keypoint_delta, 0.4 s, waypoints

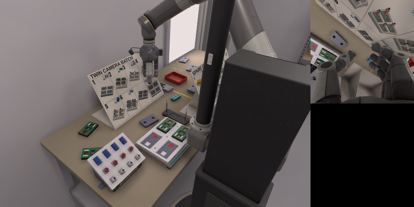R -28 543 997, 1 100 1, 4 -1 100, 47, tips 0 -36 176, 30 34 178, 0 34 178, -30 34 178. Base. Camera 739, 0 59 81, 100 0 0

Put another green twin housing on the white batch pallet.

R501500501499500495500500504t500500500i500500500m500500500r500500500 B488500507
